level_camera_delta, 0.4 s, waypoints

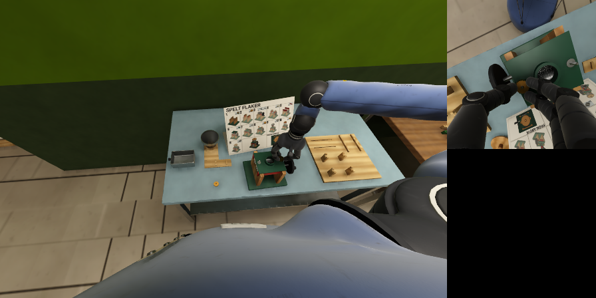R 290 712 413, 1 100 0, -93 1 37, 14, tips 0 -19 177, 15 18 178, -15 17 178. Base. Camera 888, 0 84 54, 100 0 0

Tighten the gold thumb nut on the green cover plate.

R498501498501560501497t500502500i500500500m500500500 B500500500
